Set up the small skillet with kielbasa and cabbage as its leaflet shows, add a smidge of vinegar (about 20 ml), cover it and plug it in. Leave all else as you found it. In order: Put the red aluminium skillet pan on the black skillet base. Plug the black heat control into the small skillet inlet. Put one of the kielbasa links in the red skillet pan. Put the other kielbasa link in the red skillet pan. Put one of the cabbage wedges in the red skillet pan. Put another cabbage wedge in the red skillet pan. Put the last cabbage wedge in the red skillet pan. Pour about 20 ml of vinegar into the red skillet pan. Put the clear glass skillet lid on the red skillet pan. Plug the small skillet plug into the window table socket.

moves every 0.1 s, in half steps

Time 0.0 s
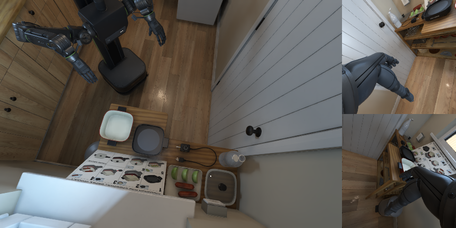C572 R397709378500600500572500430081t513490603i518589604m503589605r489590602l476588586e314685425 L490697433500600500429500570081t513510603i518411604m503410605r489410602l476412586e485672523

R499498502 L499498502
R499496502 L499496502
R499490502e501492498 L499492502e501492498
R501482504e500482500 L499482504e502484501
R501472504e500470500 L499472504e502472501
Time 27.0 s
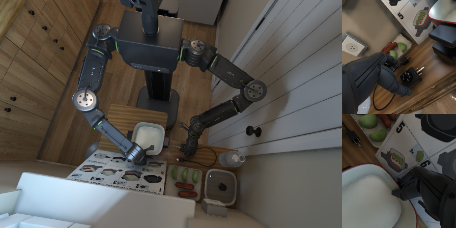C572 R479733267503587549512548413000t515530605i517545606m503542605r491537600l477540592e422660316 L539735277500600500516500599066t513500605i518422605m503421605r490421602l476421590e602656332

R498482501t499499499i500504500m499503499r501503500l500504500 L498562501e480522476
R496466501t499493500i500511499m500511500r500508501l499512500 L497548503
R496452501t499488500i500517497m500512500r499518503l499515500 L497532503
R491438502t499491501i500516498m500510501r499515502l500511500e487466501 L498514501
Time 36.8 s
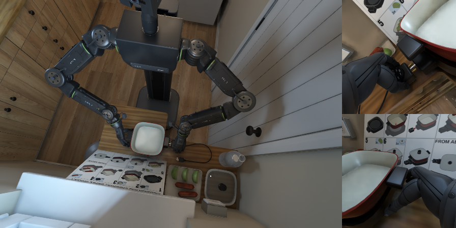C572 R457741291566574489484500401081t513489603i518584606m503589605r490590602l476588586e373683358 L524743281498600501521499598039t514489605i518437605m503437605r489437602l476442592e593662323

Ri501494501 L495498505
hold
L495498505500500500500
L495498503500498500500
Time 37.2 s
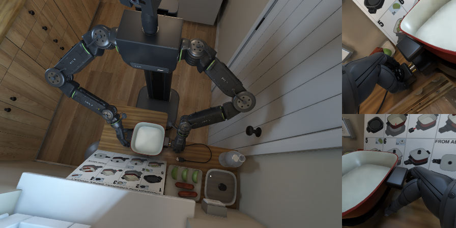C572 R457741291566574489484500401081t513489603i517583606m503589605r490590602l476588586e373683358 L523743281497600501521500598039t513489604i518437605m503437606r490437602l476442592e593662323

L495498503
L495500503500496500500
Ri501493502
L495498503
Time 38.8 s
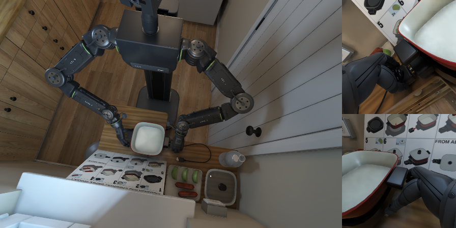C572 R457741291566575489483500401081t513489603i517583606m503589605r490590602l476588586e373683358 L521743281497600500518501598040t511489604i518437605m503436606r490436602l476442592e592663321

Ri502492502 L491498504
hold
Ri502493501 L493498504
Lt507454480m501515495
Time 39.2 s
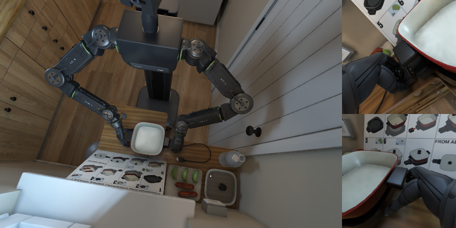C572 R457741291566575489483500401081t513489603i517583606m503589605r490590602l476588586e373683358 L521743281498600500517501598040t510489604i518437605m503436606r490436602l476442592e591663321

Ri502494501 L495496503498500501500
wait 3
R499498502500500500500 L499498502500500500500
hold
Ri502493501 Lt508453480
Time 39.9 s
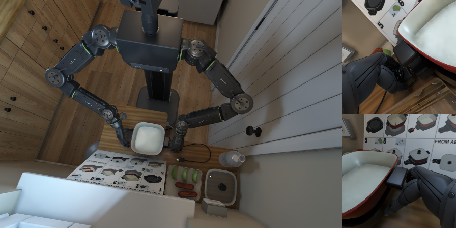C572 R457741291566575489483500401081t513489603i518582606m503589605r490590602l476588586e373683358 L521743281497600499517501599040t511489604i518437605m503436606r490436602l476442592e591664321

Ri502494501
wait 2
L493498502
L489498503501502498500
L487498503
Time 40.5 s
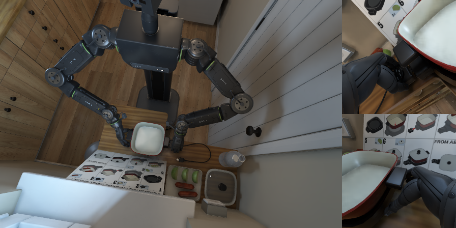C572 R457741291566575489483500402081t513489603i518580606m503589605r490590602l476588586e373683358 L521743281498600499517501598040t512489604i518437605m503436606r490436602l476442592e591664321

Ri501497501 L482498504501504498500
L482498506501504498500
L480498505501504498500
L480498507502504499500t509453480r500507499
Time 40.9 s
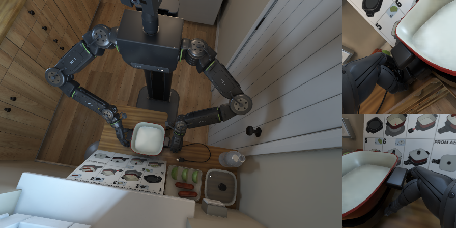C572 R457741291565575488483500402081t513489603i517580607m503589605r490590602l476588586e373683358 L519743281499600500519501598040t511489604i518437605m503436606r490436602l476442592e589664320

Ri502498500 L480498505502504499500
Ri502499500
Lt506453480
Ri503499500 L484498504
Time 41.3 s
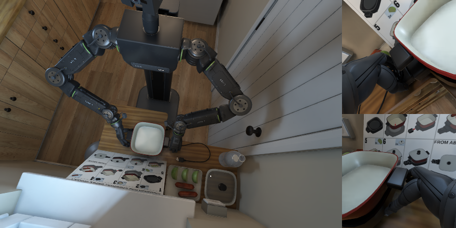C572 R457741291565575488482500402081t513489603i516581606m503589605r490590602l476588586e373683359 L519743281500600500520500598040t512489604i517437605m503437605r489437602l476442592e589664319

hold
Ri504499500
Ri504498501 L489498503
L493498502
L499498502
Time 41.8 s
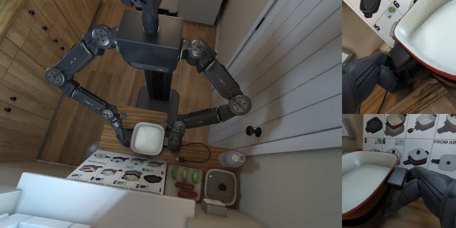C572 R457741291565575488482500402081t513489603i517581606m503589605r490590602l476588586e373683359 L518743281500600501520499598040t511489604i517437605m503437605r489437602l476442592e589664319

L504498501
L506500500
Ri504499500 L506500500
hold
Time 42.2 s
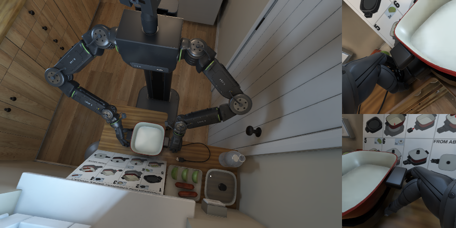C572 R457741291566575488482500402081t513489603i518581606m503589605r490590602l476588586e373683358 L519743281500600501521499598040t513489605i518437605m503437605r489437602l476442592e590663320

Ri503500500
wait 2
R495492505i502499500 Lt501474494i499514497m500507498r500503499
R481484507 L502498501t499500500i500501500m500501500r500501500
R460468512499496502500 L504492501t500501500i500499500m500499500r500499500l500499500
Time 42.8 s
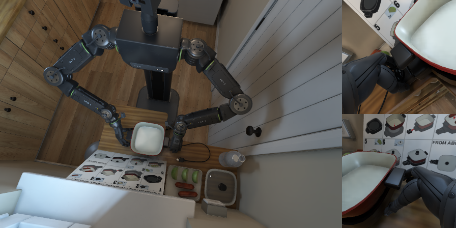C572 R455740292566575489483500401081t513489603i520580606m503589605r490590602l476588586e372682359 L519743281500600501521499598042t514491605i518436605m503437606r490437602l476442592e590663320

R438452516499494504500i499505499 L508484502t500501500i500498500m500498500r500498500l500498500
R426432530500486508500i498508499 L514464502t500500499i500498500m500497500r500497500l500497500
R422420543498480514500i498508498 L519444497498500501500t500501499i500497500m500497500r500497500l500496500
R423410556499472518500 L530432481493500504500t499506499i500493500m500493500r500492500l501491500e534462528
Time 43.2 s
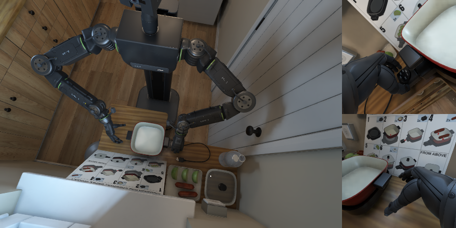C572 R445731295563577492489499401081t513489603i518587605m503589605r490590602l476588586e365671366 L521738281500600500521500598046t514492604i518434605m503434606r490434602l476439592e592661322

R421404562500468523500 L540430459488498507500t499509500i500488500m500488500r500487500l501487500
R419402563500464525500 L546442428480498513500i499488500m500488500r500488500l501487499
R419400561500464525500 L551458402473498517500t499503501i499494500m500494500r500494500
R426402561500464523500 L554474384468498520500i499499500l500495498
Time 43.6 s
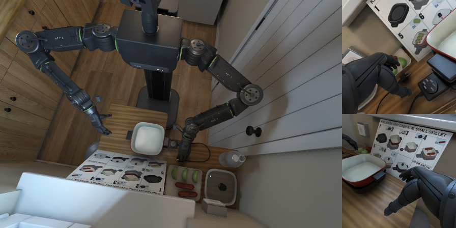C572 R429714307550586503509498400081t513490603i518589604m503589605r490590602l476588586e359654380 L528728268492599489519512597067t513501604i518421606m503421606r489422602l477423591e598657327

R436406560501464521500 L557486374466500520500
R451424551500468515500 L556498370466500520500t500499500e496522499
R464444540501476511500 L554508369466500520500e486536490
R479468525 L548520374463500521500l499497499e479558486
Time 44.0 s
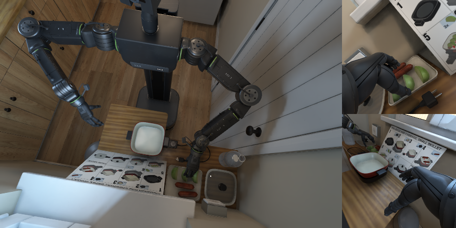C572 R421702315542590510525499403081t513490603i518589604m503589605r490590602l476588586e358653395 L537727246481594471517532593065t512500605i517422606m503422606r489422602l478424591e598660328

R489486511501492504500 L541530385464502519500e472584488
R497496505 L533534409471502517500
L523530438478502513500
L515522467485500508500
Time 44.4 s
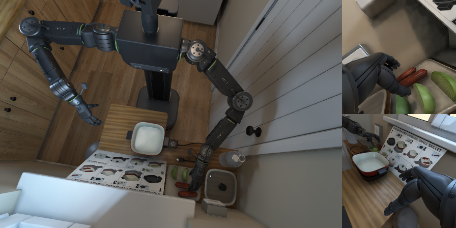C572 R420702315540591511527500404081t513490603i518589604m503589605r490590602l476588586e358654397 L541731231473587458515547587065t512500605i517422606m503422606r489422602l477421590e594672326

hold
hold
hold
hold
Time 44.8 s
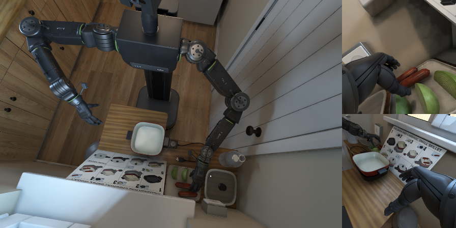C572 R420702315540591511527500404081t513490603i518589604m503589605r490590602l476588586e358654397 L542733229472585455514550585065t512500605i517422606m503422606r489422602l477421590e593676327

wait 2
Lt500502500i501497500m500499500r500506499l500501500
Lt500506500i502493500m501495500r500525493l502516503
Lt500509499i502491499m502491500r501541474l505538493
Lt500509499i502493499m502490500r502536461l505543470
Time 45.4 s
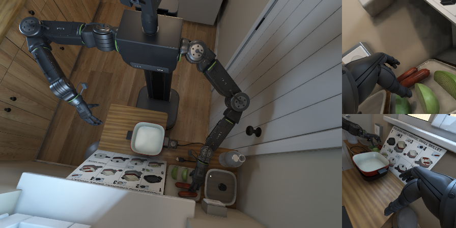C572 R420702315540591511527500404081t513490603i518589604m503589605r490590602l476588586e358654397 L542733229472585455514550585077t512505604i519414605m504417606r490448594l480440594e593676327

Lm501493499r502519462l502526458
Lr500504479l500506468
Lr500500492l500498486
Lr500500497
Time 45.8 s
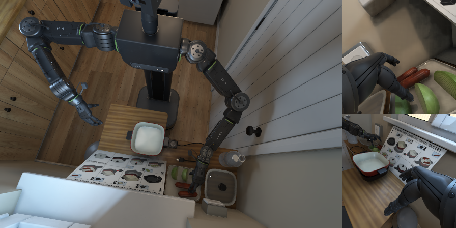C572 R420702315540591511527500404081t513490603i518589604m503589605r490590602l476588586e358654397 L542733229472585455514550585081t512510603i520411604m505410605r491466558l482467553e593676327

hold
Ll500500499
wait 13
L499500502t500492501i500506501m500505500
L498502499t500486501i500512501m500510500
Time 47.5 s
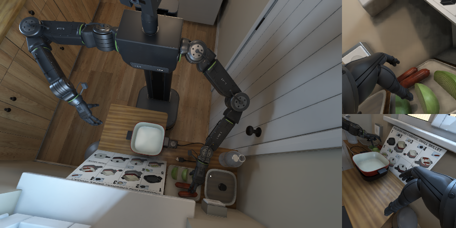C572 R420702315540591511527500404081t513490603i518589604m503589605r490590602l476588586e358654397 L542733229472585455514550585081t512509604i520413605m505411605r491467555l482467551e593676327

L496506499500502500500t500485501i500513500m500513500
L497508497500504500500t500487500i500511500m500513500
L497512497t500487500i500511500m500513500
L497512495500504500500t500493500i500506500m500512500
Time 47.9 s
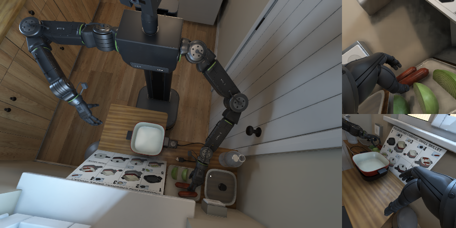C572 R420702315540591511527500404081t513490603i518589604m503589605r490590602l476588586e358654397 L541735229471585456515550585047t512489604i520431605m505429605r491467555l482467551e592678327

L495514495t500494500i500505500m500505500
L496518491500504500500i500504500m500504500
L496532484t501489498i500506499m500504499r500500499l501500499
L494540478t500499500i500502500m500502500r500499500
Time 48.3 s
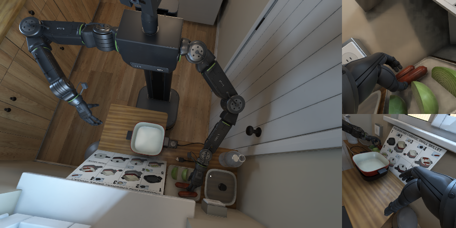C572 R420702315540591511527500404081t513490603i518589604m503589605r490590602l476588586e358654397 L540738227470585456517550585033t513482604i520437605m505436605r491467555l482467550e589681326

L496542478t501489498i499506499m500506499r500500499
L498532485t500505501i500499501m500500501r500500501
L500518492
L501508498
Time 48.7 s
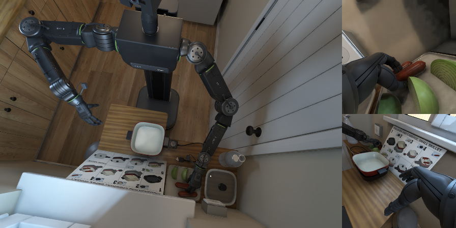C572 R420702315540591511527500404081t513490603i518589604m503589605r490590602l476588586e358654397 L540743224470585456517550585035t513484604i520436606m505437605r492466556l482467550e584688325

Li500499500
R501498502 Lm500499500
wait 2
Lt500496500i500506500m500505500
hold
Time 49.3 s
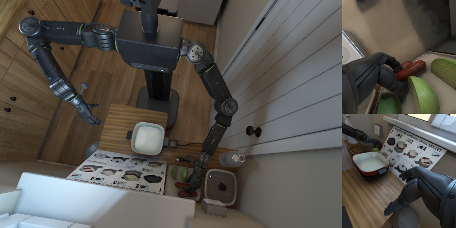C572 R420701315540591511527500404081t513490603i518589604m503589605r490590602l476588586e358654397 L540744224470585456517550585035t513484604i520436606m505436605r492466556l482467550e584688325

Lt500496500i500506500m500505500
Lt500496500i500506500m500501500
Lt500496500i500501500
Lt499500500i500502499m500501499
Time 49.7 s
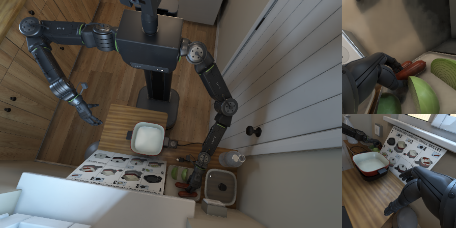C572 R420701315540591511527500404081t513490603i518589604m503589605r490590602l476588586e358654397 L540744224470585456517550585026t513479605i520441606m505440606r492466556l482467550e584688325

Lt500494498i499506498m500505498r500500499
Lt501488497i499510498m500508498r500500497l500500498
Lt502483495i499511497m500509497
hold
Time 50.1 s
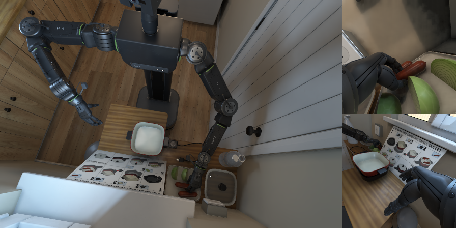C572 R420701315540591511527500404081t513490603i518589604m503589605r490590602l476588586e358654397 L540744224470585456517550585022t513478604i520444605m506443604r492467553l482467548e584688325

Lt502483495m500508498r500500498l501500498
Lr500500498
L501494504r500500498l501500498
L502488509r500500498l500500498
L502474517
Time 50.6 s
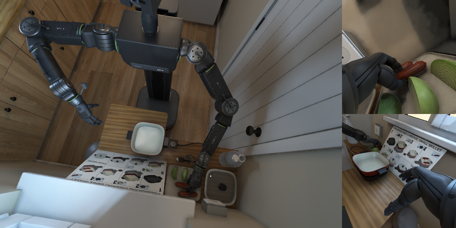C572 R420702315540591511527500404081t513490603i518589604m503589605r490590602l476588586e358654397 L540743224470585456517550585022t513478604i520445605m506443605r492467550l482467545e584688325

L505456526r500500498l500500498
L508446531
L510446532t501483495i499509498m499508497r500499498l500499499
L508460525
